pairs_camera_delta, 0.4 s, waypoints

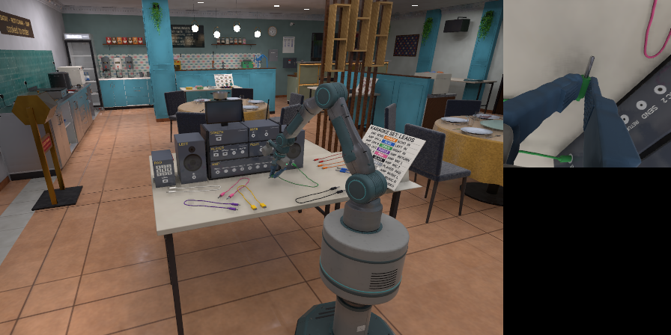R 122 41 1744, -22 75 62, -69 -57 45, 9. Base. Camera 1511, -1 -93 -36

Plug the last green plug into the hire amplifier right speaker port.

position x=+9 y=+2 z=-4 rotation rx=+0.0 ry=+16.1 rz=+6.2 grip=-9
